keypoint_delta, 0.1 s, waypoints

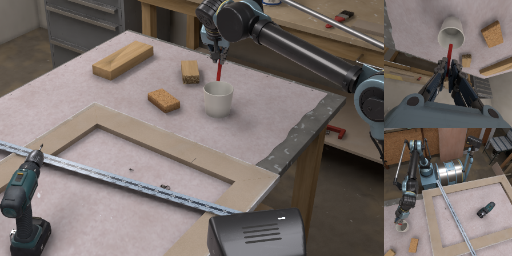R 99 817 1644, 12 82 56, -96 -5 28, 10. Camera 1044, 1 55 83, 100 -1 0

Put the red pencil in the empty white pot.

R499507517499497500519501494
